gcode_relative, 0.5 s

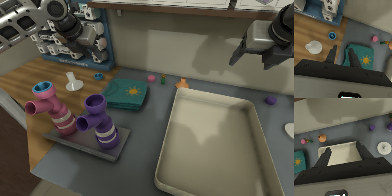R 520 -165 210, 57 -1 -82, -2 -100 0, 76. L 535 339 160, 51 1 -86, 3 -100 1, 36. Base. Head 15 43. Camera 120 21 394, 71 19 -68, 26 -97 0

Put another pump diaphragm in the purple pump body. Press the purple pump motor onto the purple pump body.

T1 G91 G1 X13.9 Y-116.0 Z-41.9 A-0.9 B-2.6 C-14.9 S76.3
T2 G91 G1 X50.1 Y51.2 Z-65.2 A0.1 B4.9 C1.0 S35.8
